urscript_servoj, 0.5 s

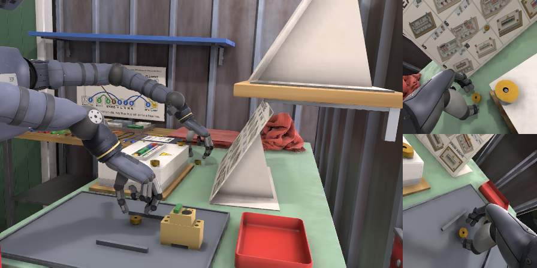R joints 100 56 -114 106 61 -46 52, 579 -240 869, 0 0 -100, 98 22 0, 34, tips 14 23 124, 23 72 125, 6 71 125, -10 41 66, -21 39 59. L joints 94 51 -109 81 75 -41 33, 665 310 859, 0 0 -100, -99 13 0, 35, tips 16 -22 124, 24 -72 125, 6 -71 125, -10 -40 66, -21 -39 59. Torso joints 627. Base. Camera 774 -968 1192, -8 98 -19, 99 9 5
servoj([1.7450, 0.9733, -1.9964, 1.8504, 1.0639, -0.7976, 0.9085]) # right
rq_move(165) # right
set_thumb([0.014, 0.023, 0.124]) # right
set_index([0.023, 0.072, 0.125]) # right
set_middle([0.006, 0.071, 0.125]) # right
set_ring([-0.010, 0.041, 0.066]) # right
set_little([-0.021, 0.039, 0.059]) # right
servoj([1.6408, 0.8859, -1.9069, 1.4190, 1.3163, -0.7224, 0.5781]) # left
rq_move(163) # left
set_thumb([0.016, -0.022, 0.124]) # left
set_index([0.024, -0.072, 0.125]) # left
set_middle([0.006, -0.071, 0.125]) # left
set_ring([-0.010, -0.040, 0.066]) # left
set_little([-0.021, -0.039, 0.059]) # left
set_torso([0.627])
set_base([0.000, 0.000, 0.0000])

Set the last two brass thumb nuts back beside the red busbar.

servoj([1.6904, 0.9639, -1.9996, 1.8345, 1.0017, -0.7659, 0.9453]) # right
rq_move(163) # right
set_thumb([0.014, 0.022, 0.124]) # right
set_index([0.023, 0.071, 0.125]) # right
set_middle([0.007, 0.071, 0.125]) # right
servoj([1.5977, 0.8712, -1.9172, 1.3954, 1.2893, -0.6776, 0.5954]) # left
rq_move(161) # left
set_index([0.023, -0.072, 0.125]) # left
set_little([-0.021, -0.040, 0.059]) # left
set_torso([0.625])
set_base([0.000, 0.000, -0.0002])
